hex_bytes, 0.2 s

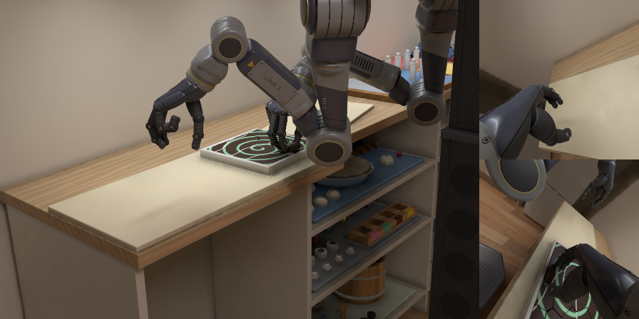R 100 475 1439, -2 100 -1, -72 -2 -69, 36, tips 16 21 124, 23 71 126, 6 72 125, -10 43 56, -22 41 51. L -133 388 1201, -2 100 0, 96 2 -29, 51, tips 15 -13 124, 24 -80 125, 7 -80 125, -10 -40 66, -22 -39 60. Base. Camera 532, -1 34 94, 100 4 0

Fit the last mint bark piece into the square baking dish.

7FE7E8806800800800C7E800800800800800800800800800800800800800800800800800800800800800776800800800800800800800800800800800800800800800800800800
